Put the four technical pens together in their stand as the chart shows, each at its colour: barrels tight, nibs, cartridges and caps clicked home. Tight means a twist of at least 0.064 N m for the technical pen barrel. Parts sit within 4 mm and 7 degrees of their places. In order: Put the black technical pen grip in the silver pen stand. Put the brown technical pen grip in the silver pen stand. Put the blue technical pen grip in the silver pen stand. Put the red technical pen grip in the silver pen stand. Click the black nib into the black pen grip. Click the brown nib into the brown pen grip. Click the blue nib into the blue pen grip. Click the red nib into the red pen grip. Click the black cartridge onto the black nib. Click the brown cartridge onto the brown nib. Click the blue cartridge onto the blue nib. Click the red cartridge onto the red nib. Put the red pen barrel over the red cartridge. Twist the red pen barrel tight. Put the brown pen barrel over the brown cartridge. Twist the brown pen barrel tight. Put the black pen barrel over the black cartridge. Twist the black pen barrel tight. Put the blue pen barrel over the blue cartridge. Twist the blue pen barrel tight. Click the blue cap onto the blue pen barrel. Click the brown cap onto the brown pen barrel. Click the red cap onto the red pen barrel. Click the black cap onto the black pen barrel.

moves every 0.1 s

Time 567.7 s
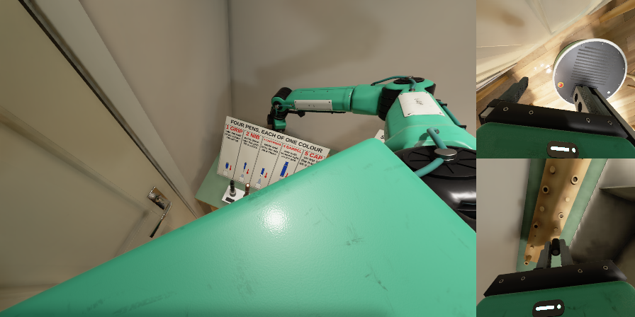C560 R543688394500600500507500400017e606588341 L425746219500600500590500543110e426631148 E474560

R498443501
R497444499e512475501
R494444497
R491445493
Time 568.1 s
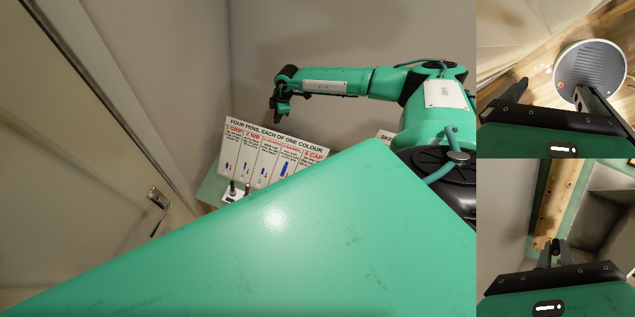C560 R542665394500600500507500400017e612578341 L425745219500600500590500543110e426631148 E474560

R487448487
R481453478
R477459469
R471470462500499500500
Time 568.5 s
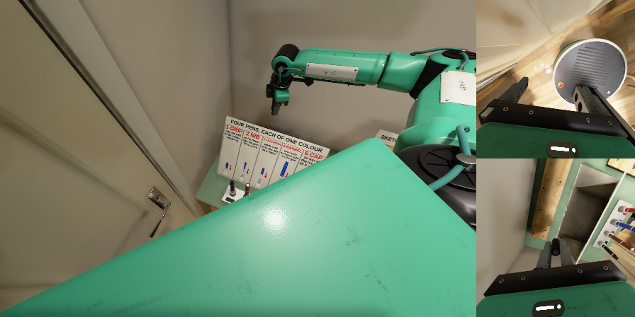C560 R535645386500600500507500400017e614572341 L425745219500600500590500543110e426631148 E474560

R468482459
R466497457499499500500
R466507457499499500500e482509511
R467517458e479513511
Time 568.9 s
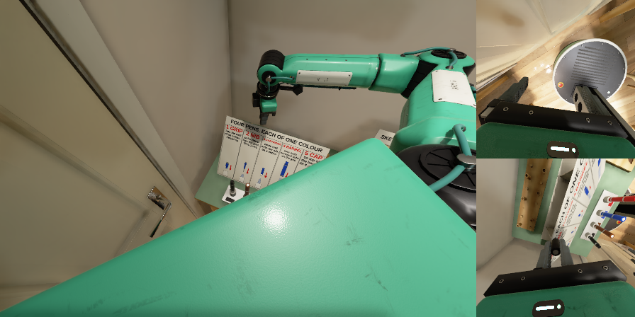C560 R521642369500600500509500400017e609574344 L425745220500600500590500543110e426631148 E474560

R469524459500499500500e477517510
R472529459
R474530460500499500500
R474529458500498500500
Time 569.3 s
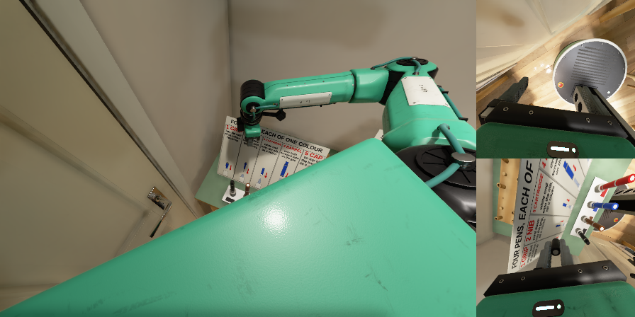C560 R509654352501600500510499400017e600583348 L425746219500600500590500543110e427631148 E474560

R474527456
R474523456500499501500
R475520457
R481518464
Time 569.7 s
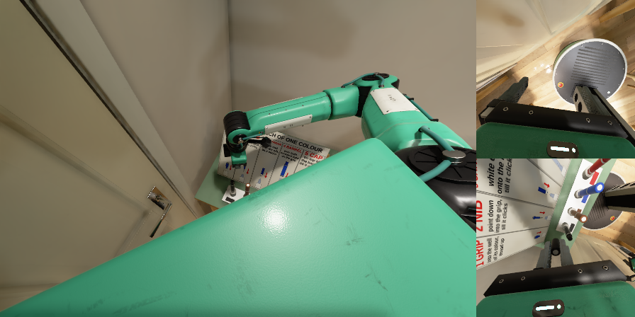C560 R498664334500600500512500401017e588594349 L425746219500600500590500543110e427631148 E474560

R488518473
R494517483500499500500
R497515491
R498510496
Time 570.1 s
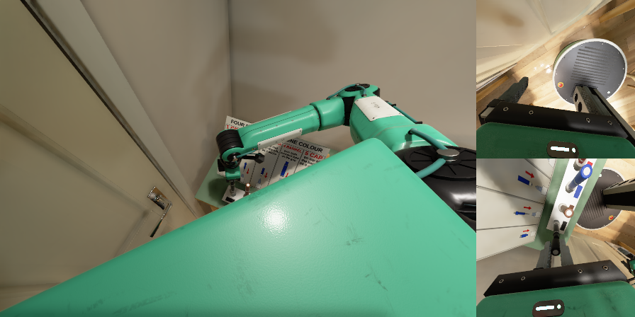C560 R494671327500600500512500401017e583600348 L426746219500600500590500543110e427631148 E474560

R499506498
hold
hold
hold
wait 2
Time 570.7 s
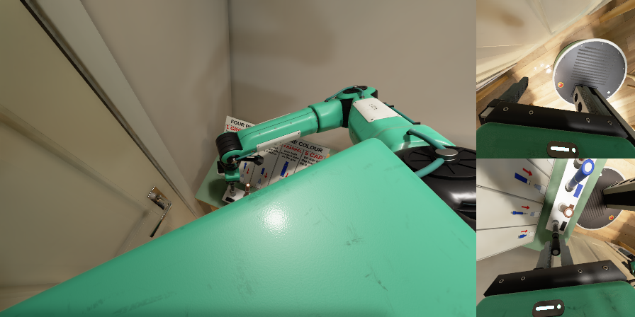C560 R494673326500600499512499401017e582601347 L425746219500600500590500543110e427631148 E474560

R501500499
R502501499500500499500
R502503499
R501504499
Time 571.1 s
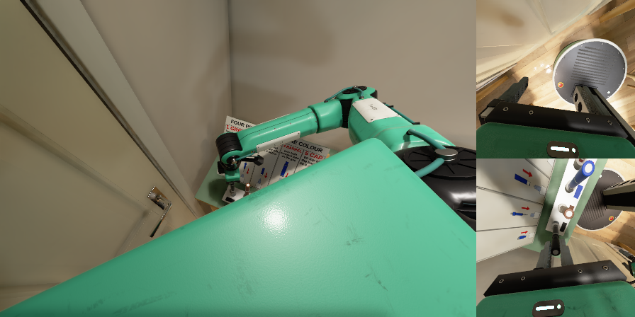C560 R494674326501600499512499401017e582601347 L425746219500600500590500543110e427631148 E474560

R501504499
R501504499
R500504500
R500503499
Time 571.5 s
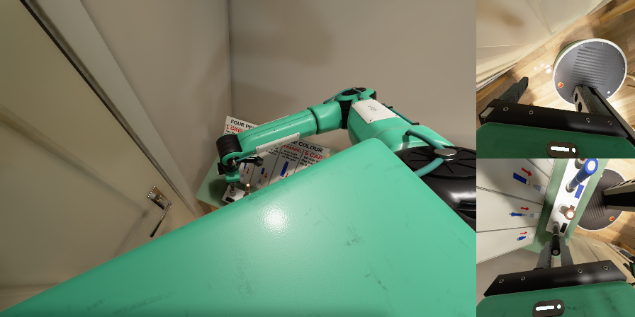C560 R494676326501600499513499401017e582602347 L425746219500600500590500543110e427631148 E474560

R501502499
R501502499
R501502499
R501503498
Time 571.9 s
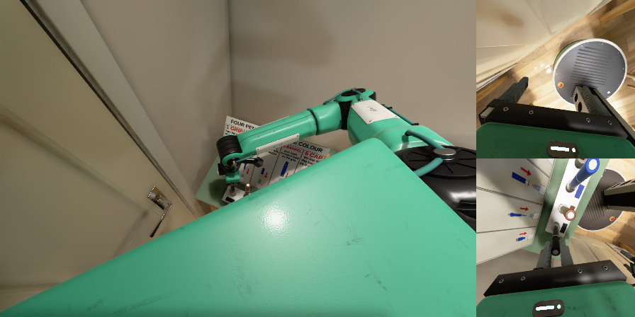C560 R494677326501600499513499401017e582603347 L425746219500600500590500543110e427631148 E474560

R501504499
R500504499
R500504499
R500503499
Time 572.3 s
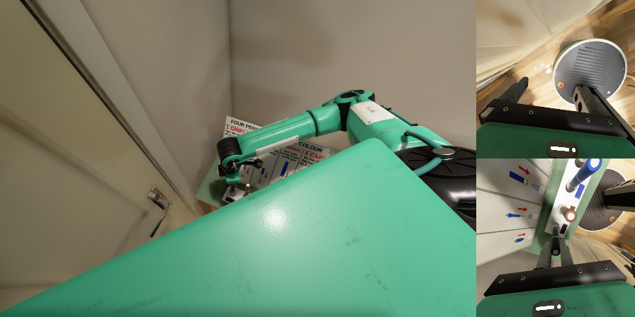C560 R494679326501600499512499401017e582604346 L425746219500600500590500543110e427631148 E474560

R500502500
R500502500
R500503499
R501503499
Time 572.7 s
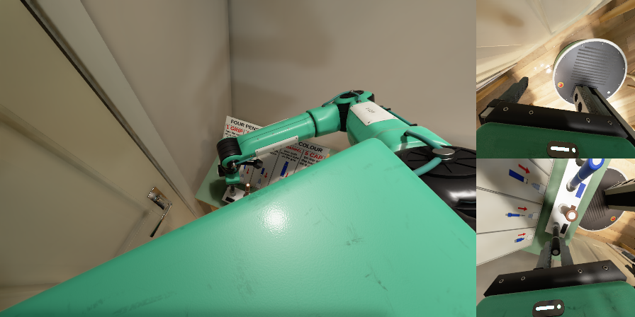C560 R494680326501600500512500401017e581604346 L425746220500600500590500543110e427631148 E474560

R501504499
R501505499
R501499499
hold
hold
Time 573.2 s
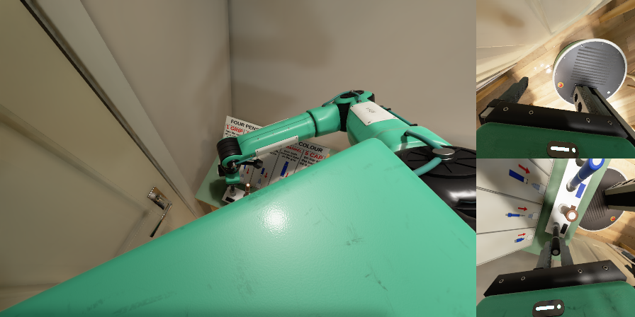C560 R494680326501600499512499401017e582604346 L425746220500600500590500543110e427631148 E474560

hold
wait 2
R501500499500500500517
R501499499500500501500
hold
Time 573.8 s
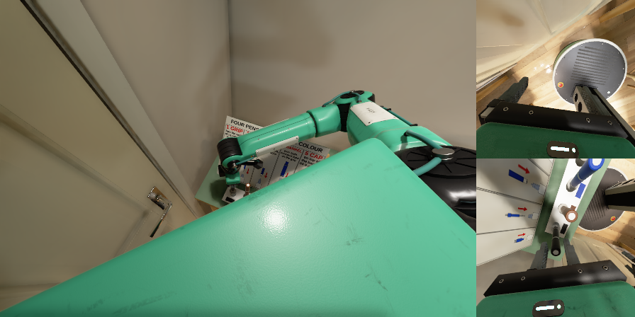C560 R494680326500600500513500401034e582604346 L426746219500600500590500543110e427631148 E474560

hold
R500497499
R500493499
R500488499
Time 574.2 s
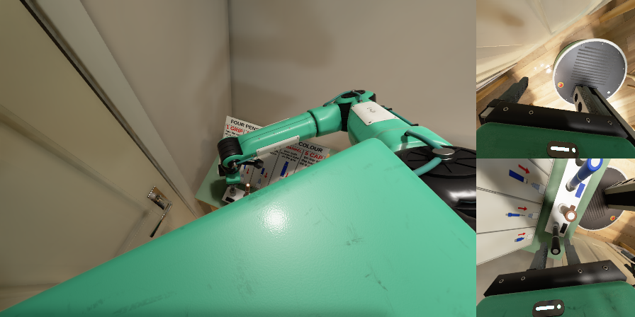C560 R494679326500600500513500401034e582603346 L425746219500600500590500543110e427631148 E474560

R501484499
R501478499
R502472498500500500511
R504465496
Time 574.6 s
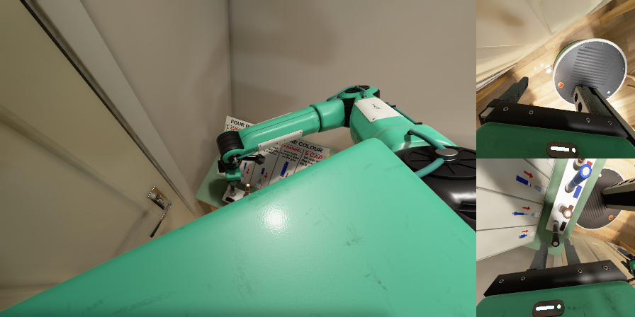C560 R494672326500600500512500401034e583600348 L425746219500600500590500543110e427631148 E474560

R507462492500500500540
R514465485500500500532
R520469479500500500532
R520476479
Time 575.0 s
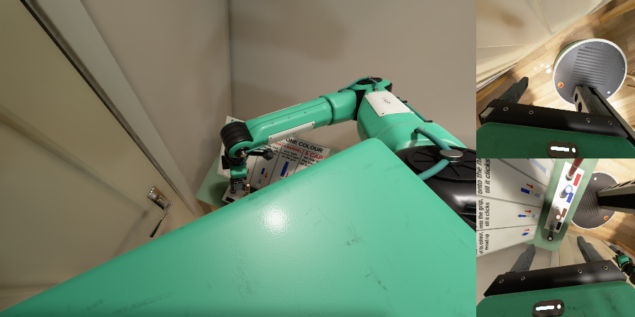C560 R500655320499600500512500401097e588595348 L426746219500600500590500543110e427631148 E474560

R517482483500500499510
R512488488
R508491492500500499503
R505494495
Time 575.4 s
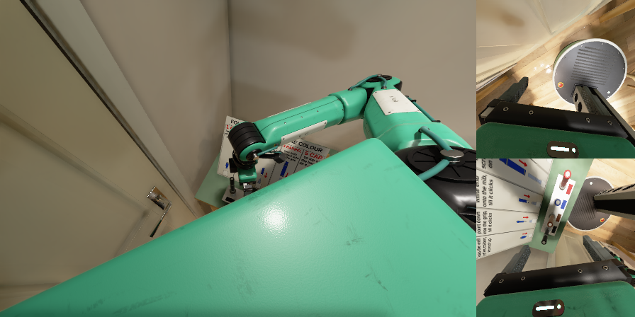C560 R505650315500600500512500401110e591593348 L425746220500600500590500543110e427631148 E474560

R503496497
R502498498
hold
hold
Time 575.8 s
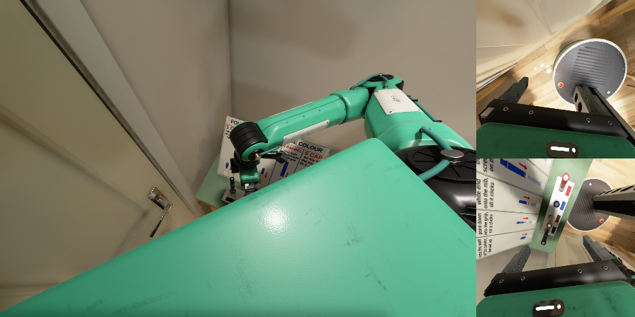C560 R506649315501600500512500401110e592593348 L425746220500600500590500543110e427631148 E474560

hold
hold
hold
hold
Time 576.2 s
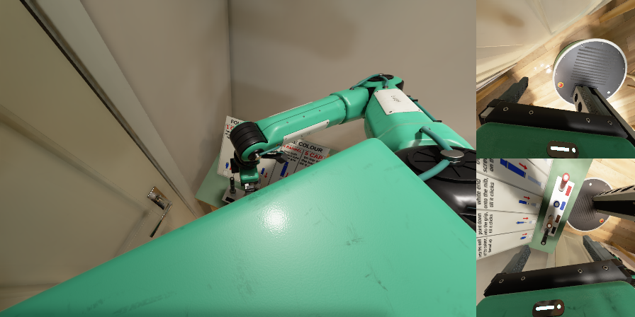C560 R506649315501600500512500401110e592593348 L425746219500600500590500543110e427631148 E474560

hold
hold
hold
hold
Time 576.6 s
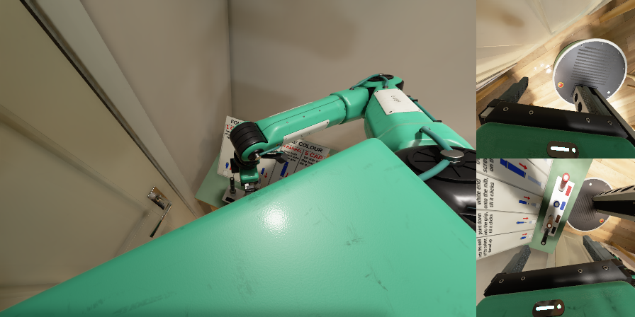C560 R506649315501600500512500401110e592593348 L425746219500600500590500543110e427631148 E474560

done
